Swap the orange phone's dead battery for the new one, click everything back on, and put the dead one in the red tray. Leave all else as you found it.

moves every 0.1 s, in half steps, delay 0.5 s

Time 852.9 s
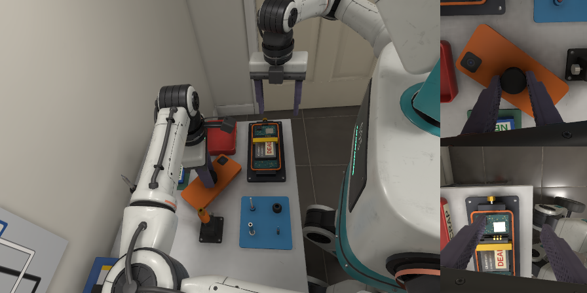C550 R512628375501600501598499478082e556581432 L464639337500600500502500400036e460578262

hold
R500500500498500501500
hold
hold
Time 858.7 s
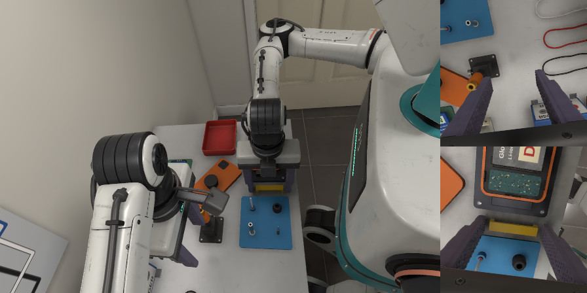C550 R502646330500600500599500490083e518587403 L463617288500600499486499401064e465570216

R503496599
R503500593
R503500577
R502500556
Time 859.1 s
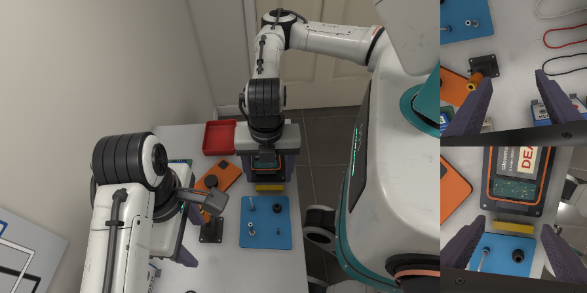C550 R502637339500600500599500490083e522582408 L463617288500600500486500401064e465570216

R502500533
hold
hold
R500502500
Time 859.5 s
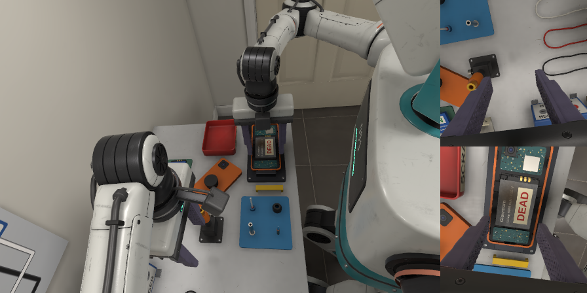C550 R503637356501600499599499490070e537584422 L463617288500600500486500401064e465570216

hold
R500508500
R500520500
R502526499
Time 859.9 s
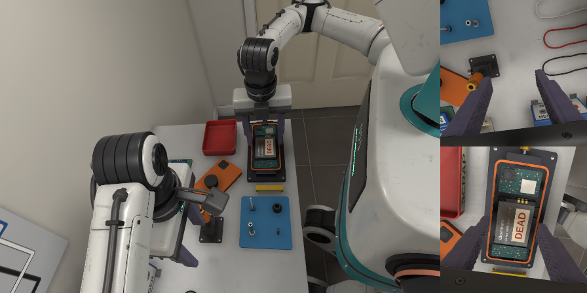C550 R503637360501600500599499490070e540584424 L463617288500600500486500401064e465570216

R502522499e506506505
R500514500e502498501
R500506500
R500502500
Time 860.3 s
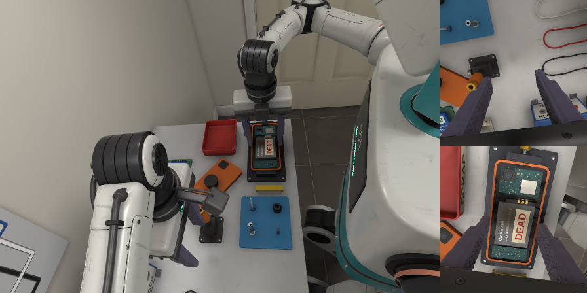C550 R503639361501600500599499490070e540585424 L463617288500600500486499401064e465570216

hold
R500500500500498500460
R500500500500498500460
R500500500500500500460
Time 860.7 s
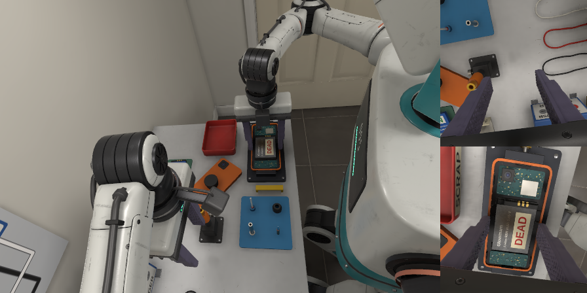C550 R503642361501600500599499490070e541586425 L463617288500600500486499401064e465570216

R500500500500500500460
R500500500500500500490
R500500500500500500490
R500492500500500500490
R500476500
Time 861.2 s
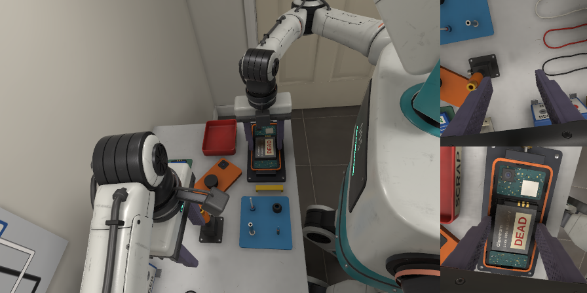C550 R503643361501600500600499491055e541586425 L463617288500600499486499401064e465570216

R489470504
R472474513
R449482526
R432492538
R419498544
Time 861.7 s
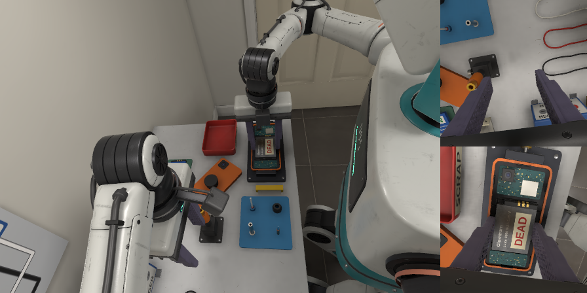C550 R503640361501600500600499490055e541585425 L463617288500600499486499401064e465570216

R413500545
R419500542
R430502536
R446504529
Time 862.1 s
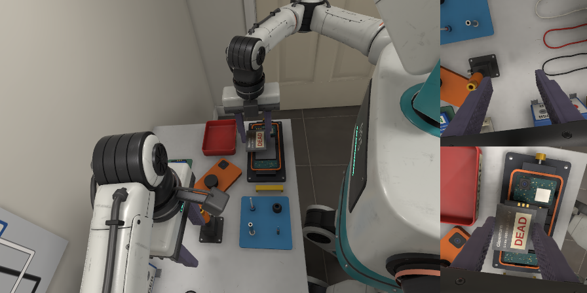C550 R493636366501600499600499490055e539583423 L463617288500600499486499401064e465570216

R464510519
R480510510
hold
R498500501
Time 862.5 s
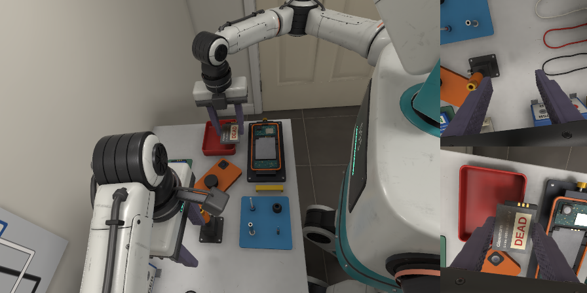C550 R476636375502600499600498490055e534584420 L463617288500600499486499401064e465570216

hold
hold
R498516501500498500500e500500500
R496532501
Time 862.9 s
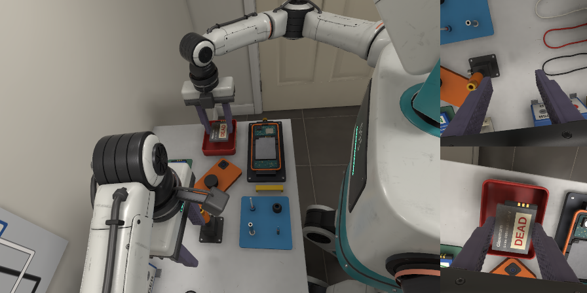C550 R471638377501600500600499490055e532584419 L463617288500600500486499401064e465570216

R496536501
R498530501
R500522500
R500518500501500502515
R500510500500500500507
